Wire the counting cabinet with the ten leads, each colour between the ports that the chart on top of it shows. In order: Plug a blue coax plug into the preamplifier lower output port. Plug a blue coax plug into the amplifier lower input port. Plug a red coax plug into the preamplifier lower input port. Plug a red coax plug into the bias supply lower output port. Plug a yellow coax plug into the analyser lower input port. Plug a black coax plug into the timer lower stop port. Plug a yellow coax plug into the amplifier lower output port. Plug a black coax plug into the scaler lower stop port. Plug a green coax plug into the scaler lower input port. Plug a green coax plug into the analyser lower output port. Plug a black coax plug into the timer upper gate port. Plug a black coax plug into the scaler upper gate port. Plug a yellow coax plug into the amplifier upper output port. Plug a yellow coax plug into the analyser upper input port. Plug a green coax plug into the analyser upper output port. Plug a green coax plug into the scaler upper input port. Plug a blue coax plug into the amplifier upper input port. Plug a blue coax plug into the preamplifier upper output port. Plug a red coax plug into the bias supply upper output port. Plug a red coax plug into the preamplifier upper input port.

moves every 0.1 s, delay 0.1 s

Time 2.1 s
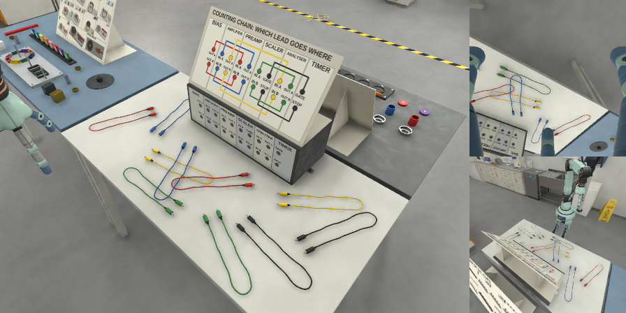C546 R384628379500600501425500566142t500418647i571541647m429541647e385569292

hold
B503499500
B510496500
B520493500
B531489500
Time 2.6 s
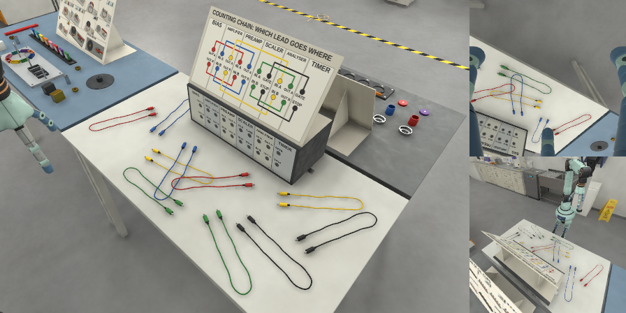C546 R388628381500600501425500566142t500418647i571541647m429541647e388569294

B541485500
B548482500
B554480500
B559479500
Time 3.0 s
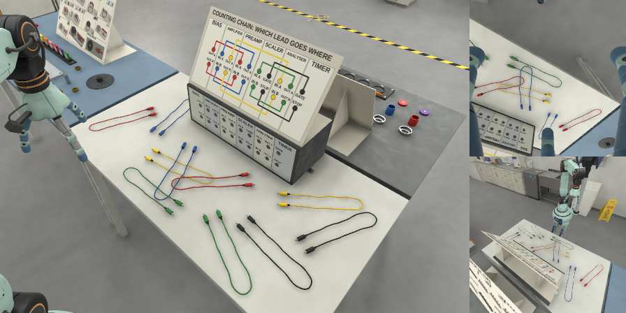C546 R407628391500600501425500566142t500418647i571541647m429541647e407569304

B561478500
B563477501
B562477501
B561478500
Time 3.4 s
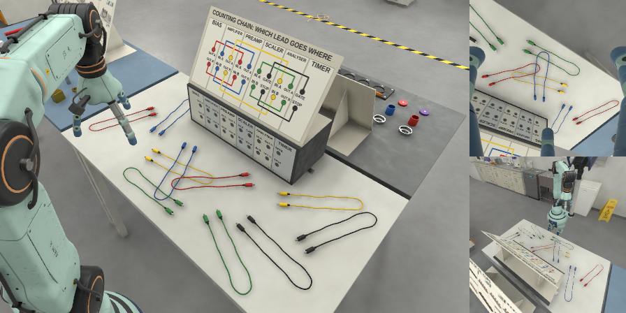C546 R432628405500600501425500566142t500418647i571541647m429541647e433569318

B555480500
B551482500
B543485500
B535487500
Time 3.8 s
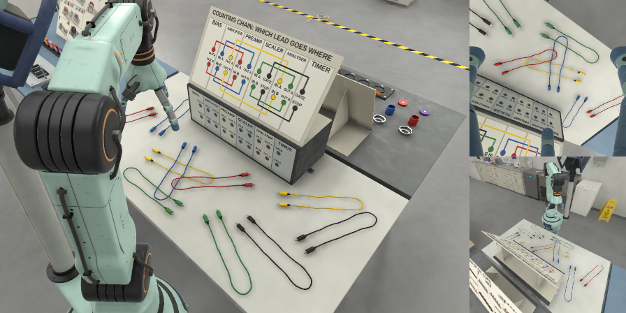C546 R454629417500600500425499566142t500418647i571541647m429541647e453569329

B526490500
B516494500
hold
hold
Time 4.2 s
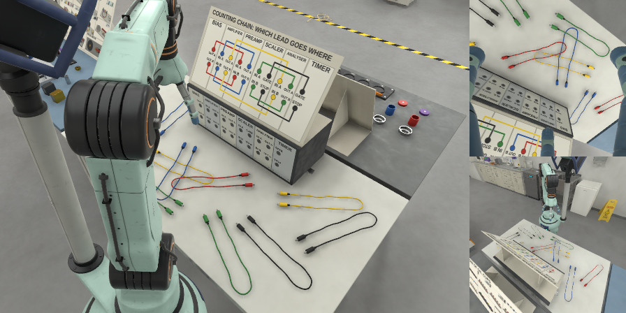C546 R461629421499600500425499566142t500418647i571541647m429541647e461569333

hold
hold
hold
hold
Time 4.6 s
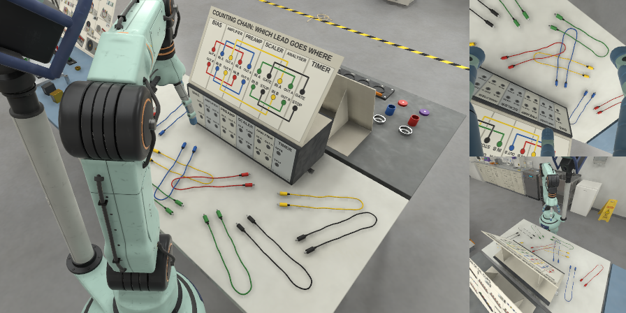C546 R460628420500600501425499566142t500418647i571541647m429541647e461569333

hold
R500501500t500501500i499500500m501500500
R505508504500498499500t500512500i490494500m510494500
R511517510500496498500
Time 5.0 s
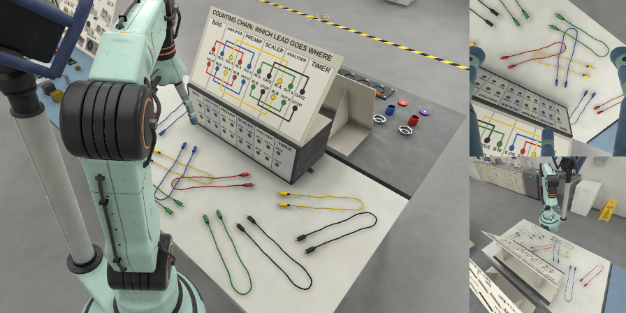C546 R461630421500600500424500565142t500421647i568539647m432539647e461569334

R517529517499493496500t500511500i491495500m509495500
R522540523498490494500t500507499i491495499m509495499
R524547528497488493500t500506500i491495500m509495500
R523549531497487491500t500505500i491495500m509495500
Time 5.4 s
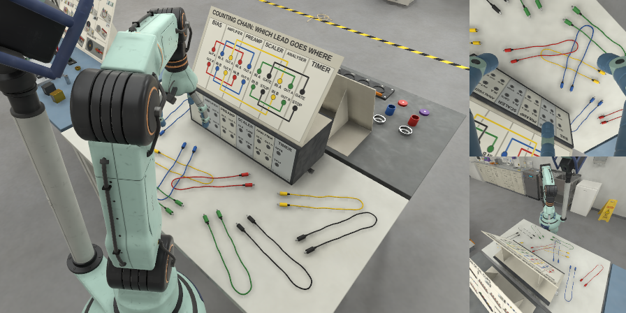C546 R470646430508600498416508554113t500434647i555532647m445532647e461570346

R519551533497486488500t500506500i490494500m510494500
R513551533497483486500t500507500i490494500m510494500
R506550531499480483500t500508500i490494500m510494500
R500546527501477481500t500508500i490494500m510494500
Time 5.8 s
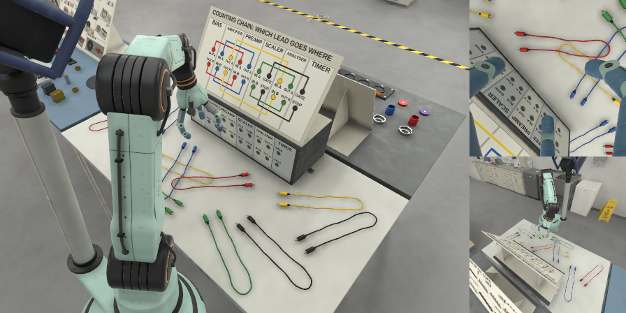C546 R477668444528596497409528531091t500442647i544525647m456525647e461576365

R495540522503476480500t500508500i490494500m510494500
R492536520504475481500t500508500i490494500m510494500
R489532518505474482500t500508500i489494500m511494500
R488529516505474484500t500511500i489494500m511494500
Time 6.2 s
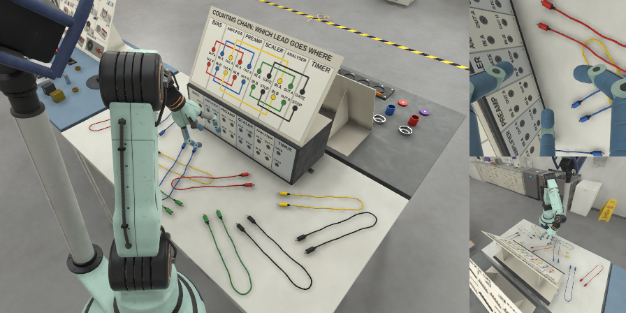C546 R475684453551584516415552500067t500452647i533519647m467519647e456580374

R487528514504473485500t500512500i489494500m511494500
R487527513504473487500t500512500i489494500m511494500
R486525512504474488500t500512500i490494500m510494500
R487523511503474489500t500513500i495497500m505497500
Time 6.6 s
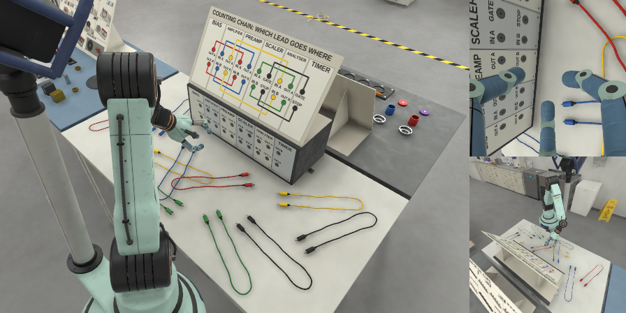C546 R470695460556572540432568473038t500466647i521512647m479512647e452584380

R486521510502475491500t500513500i496498500m504498500
R487521509502476492500t500504499i494497498m506497498
R487521509502476492500t500512494i482489490m518489490
R487520508502475493500t500505498i495497497m505497497
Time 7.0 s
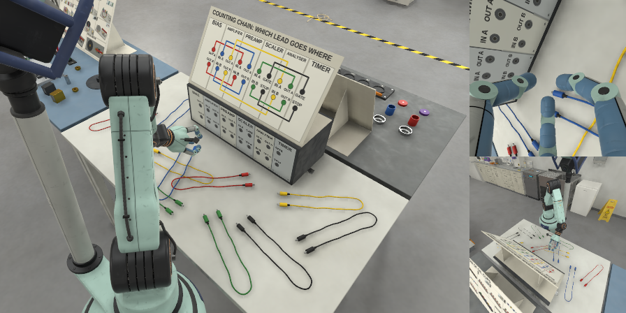C546 R464704464547564561456577454018t500477645i512507645m488507645e450588387

R487520507502476494500t500513496i489493493m511493493
R488521506502477495500t500515494i486492490m514492490
R490520505503479497500t500496502i506504503m494504503
R492520503503483498500t500492505i511508506m489508506
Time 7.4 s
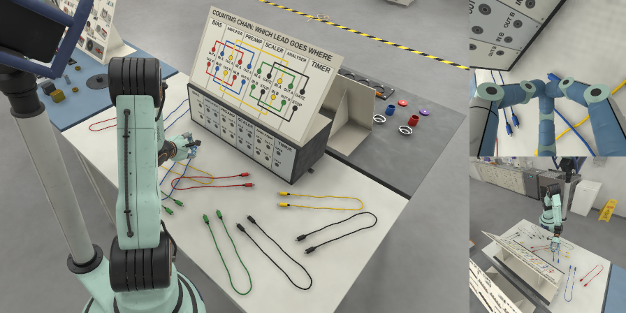C546 R459713467529559575479581445000t500489642i506502640m494502640e452594394

R495516501502489499500
R498512500501494500500
R500507500501497501500
hold
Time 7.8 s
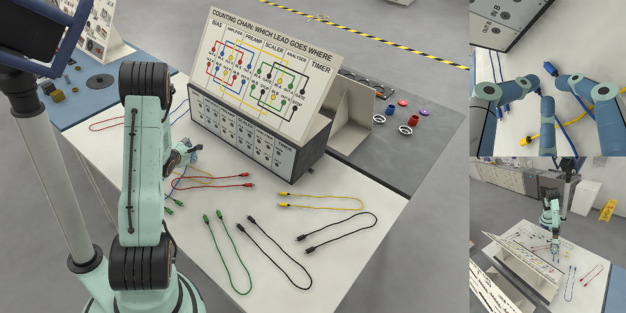C546 R458719468521557579486582444022t500481647i516509646m484509646e454598398

hold
hold
R502503509501500500500
R504508518502500500500
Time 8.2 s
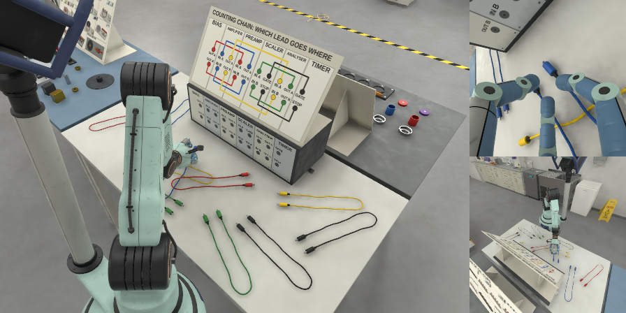C546 R458719469520557580486582445023t500481647i517510646m483510646e455599399

R504512518
R503512513501500499500
R502512508502500499500
R501512505
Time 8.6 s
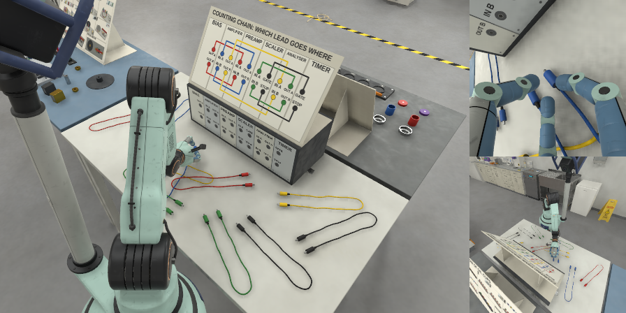C546 R459724475521555581487584447023t500481647i517510646m483510646e455606404

R501510502
R500507501
hold
R500502500
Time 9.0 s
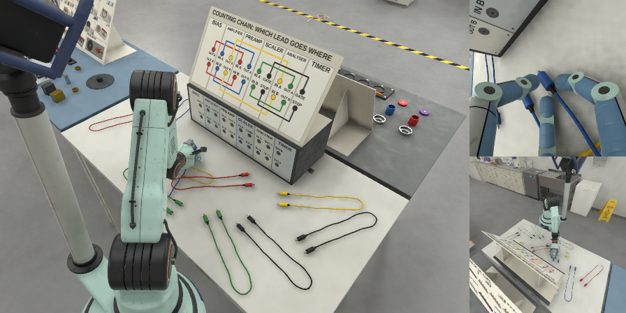C546 R460727476521554581487584448021t500481647i517508646m484508646e455608406

Ri500502501
Rm499502501
Rm499503501
Ri501503501
Ri491496501m510496501
Ri483492492m517492493
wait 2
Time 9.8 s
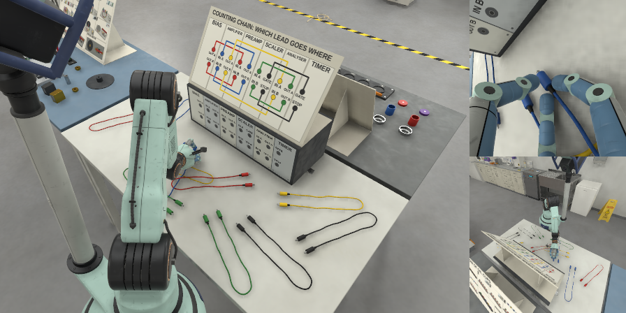C546 R460728476521554581487584447009t500481647i509503645m491504645e455609406

Ri492499496m508499496
hold
hold
Ri492500497
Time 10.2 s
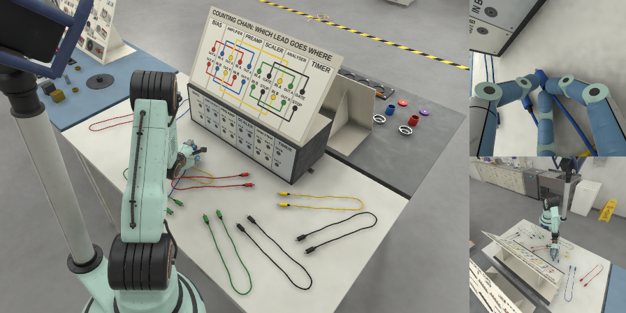C546 R460728476521554581487584447008t500481647i508502644m492502644e455609406

hold
hold
Ri484494489m516494489
Ri483493488m516493488
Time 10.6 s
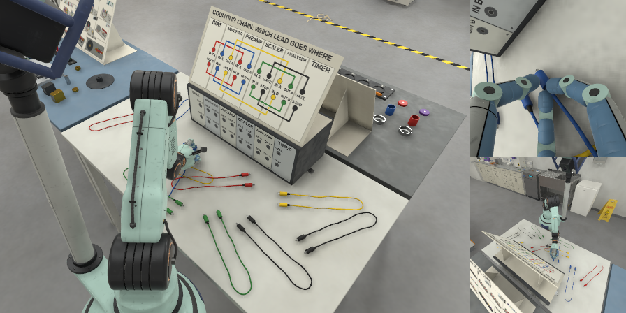C546 R460728476521554581487584447008t500481647i508502644m492502644e455609406

hold
Ri485497491m515497491
Ri485499492m515499492
hold
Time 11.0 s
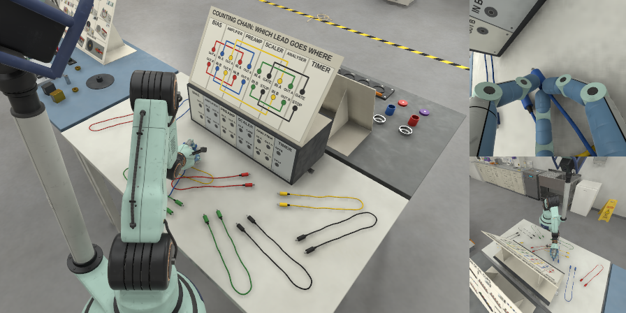C546 R460728476521554581487584447008t500481647i508498642m492498642e455609406

hold
hold
hold
hold
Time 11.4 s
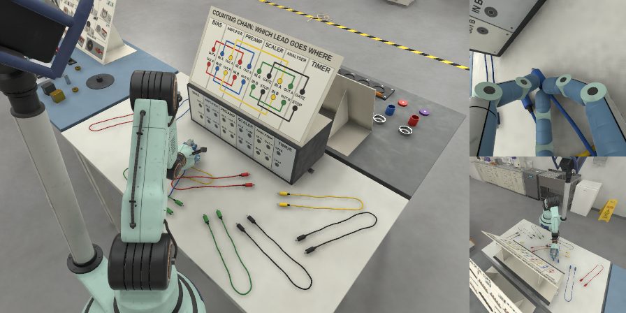C546 R460728476521554581487584447008t500481647i508498642m492498642e455609406

hold
R500492500
R501483500500501500500
R507474500499505500500
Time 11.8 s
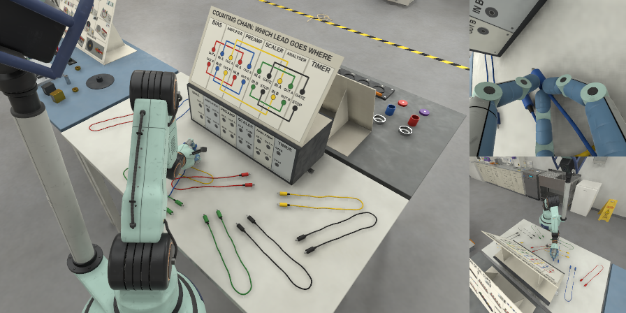C546 R460725476521554581487584447008t500481647i508498642m492498642e455606404

R516469500499509500500
R526473499498515501500
R535483497496519501500
R538489497495521502500
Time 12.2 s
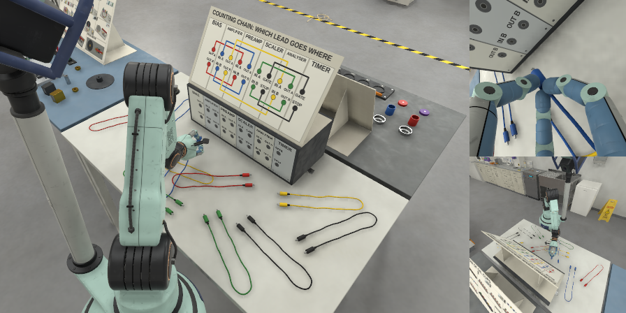C546 R469714475534557575477582448008t500481647i508498642m492498642e457597397

R538492497496521503500
R535496501497518503500
R531501504497514502500
R521504507498508501500
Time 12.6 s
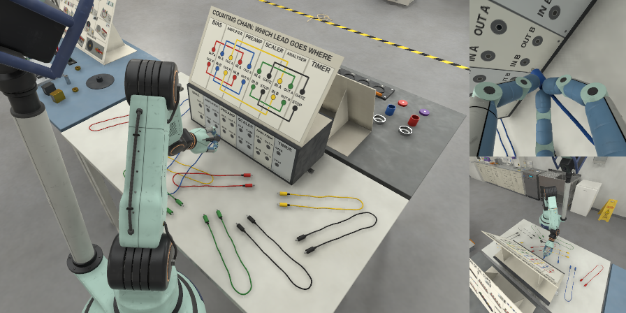C546 R485711475550562560460578453007t500481647i507498642m492498642e460596396

R512505507499503500500
R505504504
hold
R500500500
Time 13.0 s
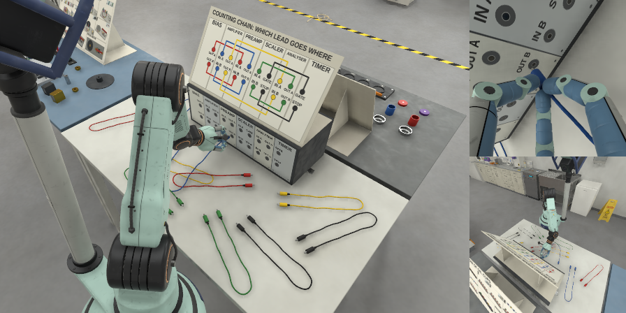C546 R490713477552563557457577454007t500481647i507498642m492498642e461598397

hold
hold
hold
hold
